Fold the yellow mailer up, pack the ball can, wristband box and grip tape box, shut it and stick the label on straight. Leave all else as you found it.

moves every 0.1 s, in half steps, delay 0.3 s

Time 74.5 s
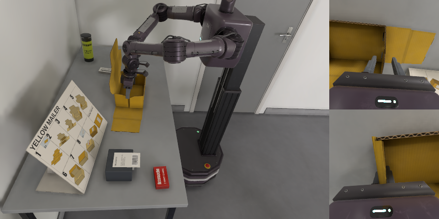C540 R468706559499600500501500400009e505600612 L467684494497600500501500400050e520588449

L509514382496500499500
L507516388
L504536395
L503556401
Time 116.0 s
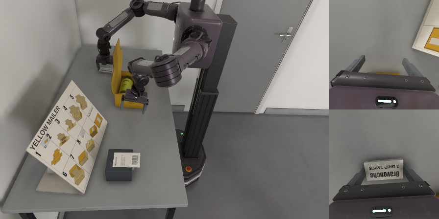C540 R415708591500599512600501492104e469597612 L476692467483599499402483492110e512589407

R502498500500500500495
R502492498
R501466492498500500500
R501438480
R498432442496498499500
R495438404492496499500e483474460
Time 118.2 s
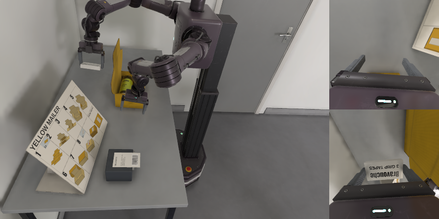C540 R417649503496599483600504497103e467572574 L476692467483599499402483492110e512589407

R608478460503462510500e515464494
R617494485508454515500e511472507
R615510517511446519500e505476524
R605526547515440520500e504476534
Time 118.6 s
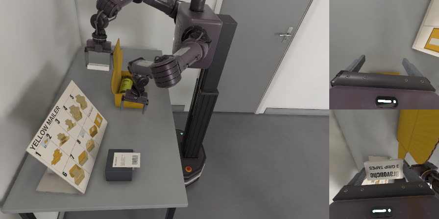C540 R434639486494598479598509515103e471564568 L476692467483599499402483492110e512589407

R592542567517436520500
R579552576517434518500
R566562584518434516500
R554572588520436512500
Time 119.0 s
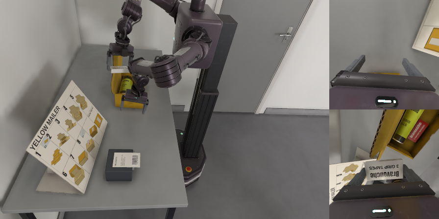C540 R458643491487598485581520556103e472558573 L476692467483599499402483492110e512589407

R546580589521436505500e493510523
R538584588520440499500e491518521
R532586589522442495500e483536524
R529580585519448493500
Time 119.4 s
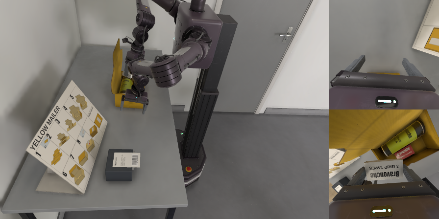C540 R471658509482598490540516590103e472557581 L476692467483599499402483492110e512589407

R519548552512468496500
R506514517
R502500502502500500500
hold
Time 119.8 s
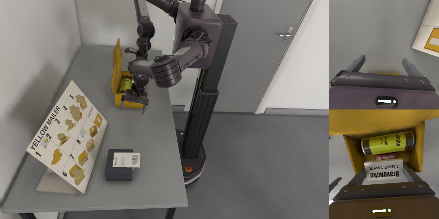C540 R477676528488599499501501600103e469564586 L476692467483599499402483492110e512589407

R502504502
R501530504
R500560502500500500500
R502568500
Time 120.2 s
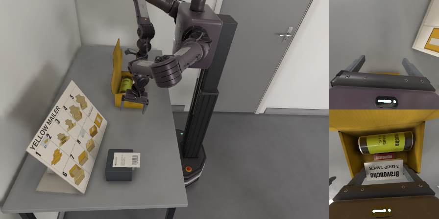C540 R478676528488599500499500600103e469564586 L476692467483599499402483492110e512589407

R502564502
R502558502e492536483
R504552501
R502536502
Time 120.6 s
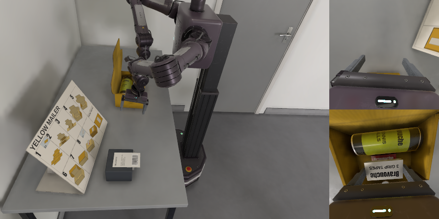C540 R478689528488599500499500600103e466572582 L476692467483599499402483492110e512589407

R502520502
R503514504
R503514504500500500510
R500508502
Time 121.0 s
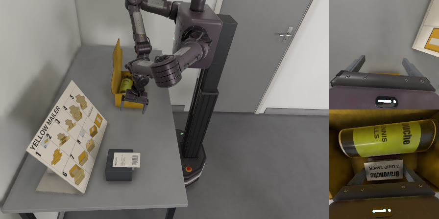C540 R478699528488599500499500600103e465580578 L476692467483599499402483492110e512589407

hold
hold
hold
hold
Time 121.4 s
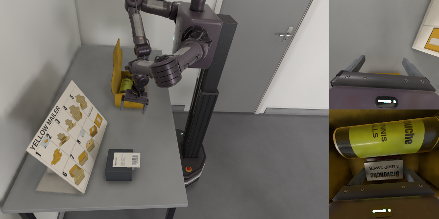C540 R478702528488599500499500600103e464582578 L476692467483599499402483492110e512589407

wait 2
R502470502
R502438502
R504406501
R510390501502502500495e519424522
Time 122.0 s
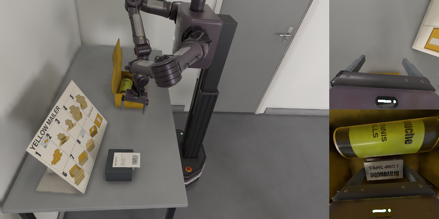C540 R478702528488599500499500600110e464582578 L476692467483599499402483492110e512589407

R510410497510518497500e518440496
R507442493520538495500
R502470488524554497500
R498488486522562501500e505510435
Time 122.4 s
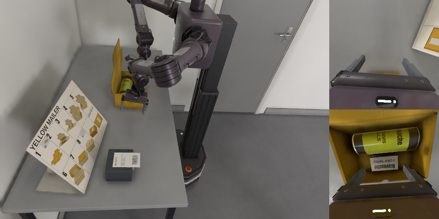C540 R478683528488599500500500600110e467569583 L476692467483599499402483492110e512589407

R493498493517568504500e511498444
R490500503511570507500e506498471
R503494520503570508500e490518517
R515490536497570506495e481526557
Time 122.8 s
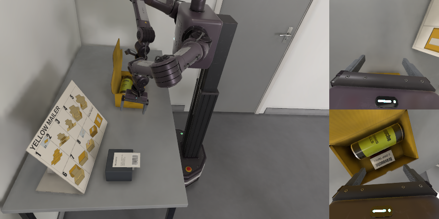C540 R479675525494598520537484592110e469566572 L476692467483599499402483492110e512589407

R511496555488566514500e485516585
R502506564483562524495
R480522565477552537500
R458532560472544546495
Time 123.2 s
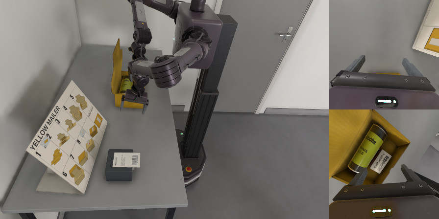C540 R479674529502597525580484558100e468569575 L476692467483599499402483492110e512589407

R449530555468540551500
R454524550470534548495
R474512532482520531500
R493502511493506511495e503498508
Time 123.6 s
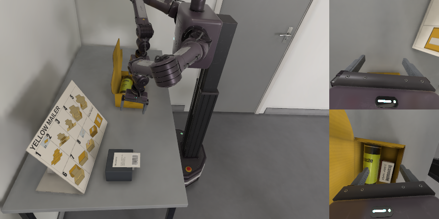C540 R474678542483598509597515521090e467571595 L476692467483599499402483492110e512589407

R500498500e502492498
Re500500502
hold
hold
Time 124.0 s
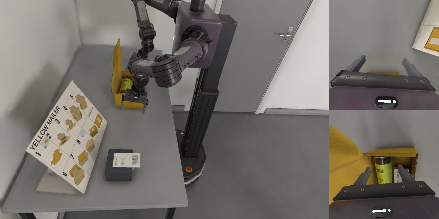C540 R467681549461592499592539501080e468574604 L476692467483599499402483492110e512589407

R492522503
R482544504
R480550505
R482544502500500502500e495542505
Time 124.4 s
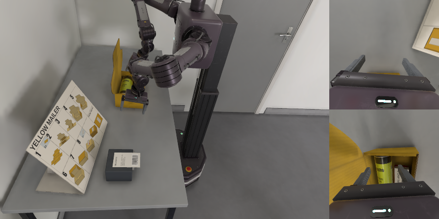C540 R467681549461592499592539501080e468574604 L476692467483599499402483492110e512589407

R486534502e497538508
R490526501e500532512
R492522501e502530514
R494520501e499526510
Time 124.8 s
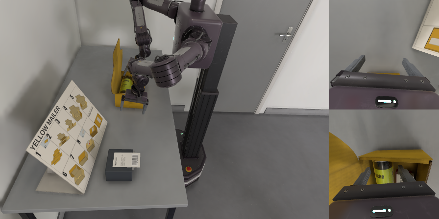C540 R463692550461592500592539501080e467582604 L476692467483599499402483492110e512589407

R496512501e499516506
hold
R502498502
R502498502500500500497
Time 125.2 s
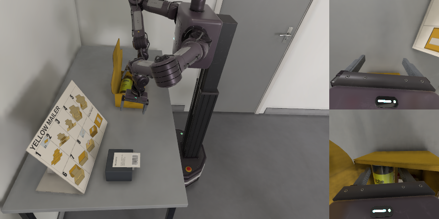C540 R460697550461592500592539501080e467588607 L476692467483599499402483492110e512589407

hold
hold
R502498502500500500497
R502498502500500500497
R502500502500500500497
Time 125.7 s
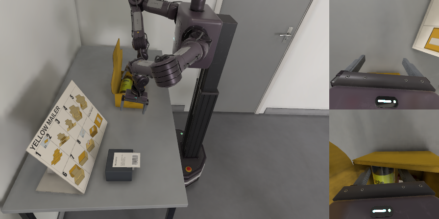C540 R460698549461592500592539501079e467589607 L476692467483599499402483492110e512589407

R502500502500500500497
R504500501500500500497
R504500501500500500497
R502500502500500500497
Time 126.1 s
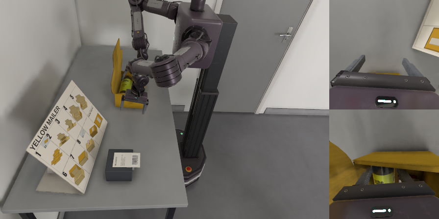C540 R460697550461592500592539501073e467589607 L476692467483599499402483492110e512589407

R502500500500500500497
hold
R502498500500500500497
hold
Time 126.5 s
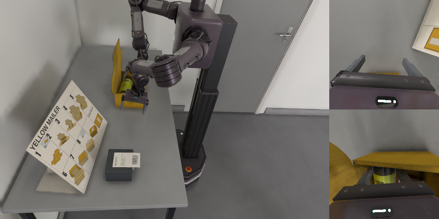C540 R460698550461592500592539501068e467589607 L476692467483599499402483492110e512589407

R502500502500500500497
hold
R502500502498500500497
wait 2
R501498494500500500497
R500498486
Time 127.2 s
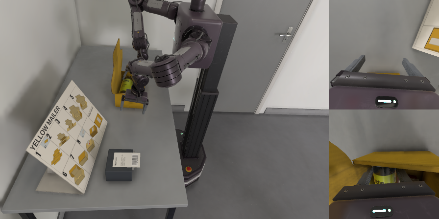C540 R460698549461592500592539501068e467589607 L476692467483599499402483492110e512589407

R502498482
R502496484500500500497
R503496492
R502498498500500500513
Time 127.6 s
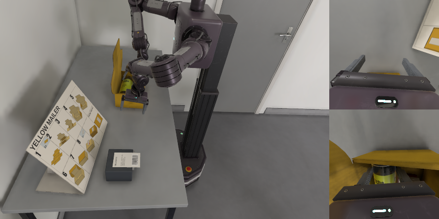C540 R460697548461592500592539501067e467590606 L476692467483599499402483492110e512589407

hold
hold
hold
hold
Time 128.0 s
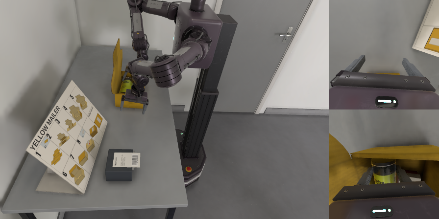C540 R460697546461592500592539501067e466590603 L476692467483599499402483492110e512589407

hold
R510478503 L502498502498500502495
R521456503
R527442505 L502500502500500500500
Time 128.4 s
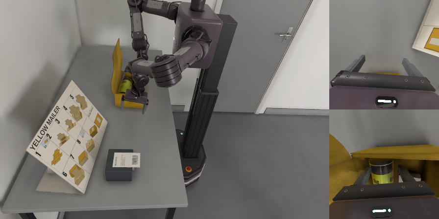C540 R460697546461592500592539501080e466590603 L476692467483599499402483492110e512589407

R531434504500500500497e504456499
R529428492501496496500 L502498502500500500495
R525428475501492492500e506438485
R517430443502486482500e506434473 L500498500500500500495
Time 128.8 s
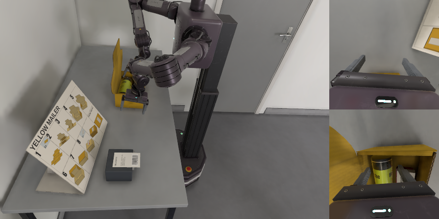C540 R464689546461592499592539501080e466586604 L476692467483598498402483492105e512589407

R511432416502478471500e506448469
R510424410498474468497e508462481 L502500500500500500495
R511412418494474469500e509468493 L502498502
R511402430488474467497e511472507 L503498504500500500495
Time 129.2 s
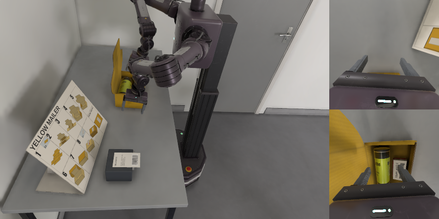C540 R469673540468595498594532507077e468572601 L476692467483599499402483492095e512589407

R510396442482474468500
R502388455472474471497 L503498504500500500495
R494384469462476473500
R479388491450482476497 L502498502500500500495
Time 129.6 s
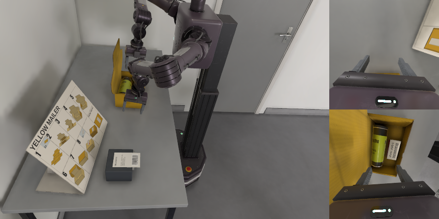C540 R471654521493599490596509526071e470564598 L476692467483599499402483492085e512589407

R462396515441492482500
R444418546438506488497 L501498504498500500495
R430446568442518491500
R424470581452524490497 L502498502500500500495
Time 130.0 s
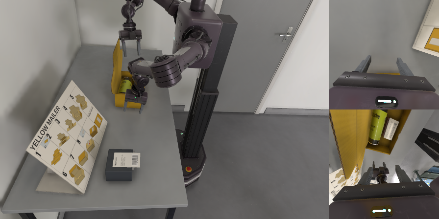C540 R469629513517592464591500542065e474565613 L476692467483599499402483492075e512589407

R420484583460528487500
R420492581465526482497 L502500498500500502495
R420496579467522482500
R420498581470518484497 L502500498500500500495
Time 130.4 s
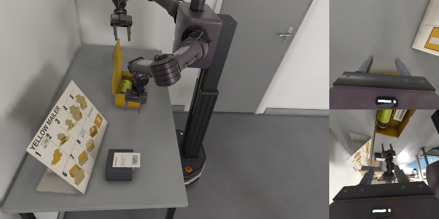C540 R454616527517567428595508530059e488579639 L476692468483599498402483492065e512589407

R426500580474516485500 L502498500
R458500550485510490497 L502498500500500500495
R490500515
R504498497500500500497 L504500497500500500495
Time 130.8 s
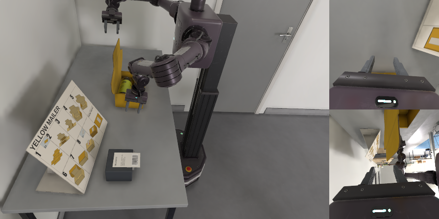C540 R435614545511545411599501512053e497588647 L476692467483598499402483492055e512589407

hold
R504498497500500500497 L502500500500500500495
hold
R502500500500500500497 L500498502500500500495
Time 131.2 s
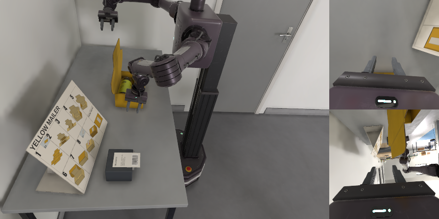C540 R429615552509538408600497508047e499590648 L476692467483598499402483492045e512589407

L502498500 B492500497
R504498499500500500497 L502498498500500500495 B477501492
B462502488
R520490501500500502497 B453503485
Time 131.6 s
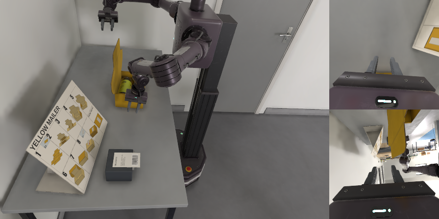C540 R429615552509538408600497508041e498590648 L476692468483599499402483492035e512589407

B450503484
R500500498500502502497 B455503485
R490504497500500500500 B467502489
B483501494
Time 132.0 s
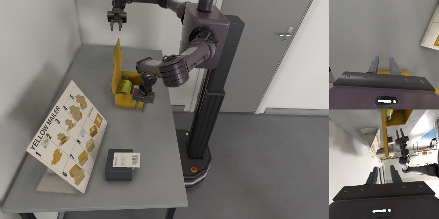C540 R445615556506538408600497505035e518590651 L489692471483599499402483495030e523589408

hold
hold
hold
R510496499500500500497
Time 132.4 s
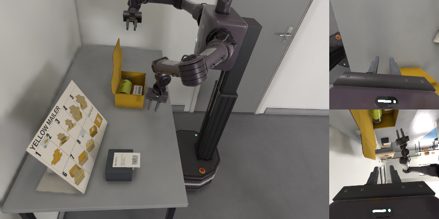C540 R463614561502538407600498501032e536590652 L503692473482598500402482499030e533589411

hold
hold
hold
R498502498500500500500
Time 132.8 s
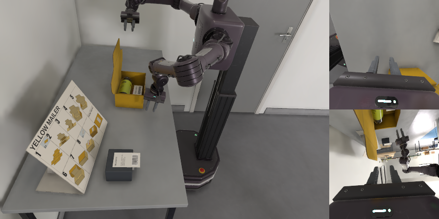C540 R459615560503538407600497502032e536590652 L501692473483599500401483499030e533589410

hold
hold
hold
R474524501 L478490501499528496500
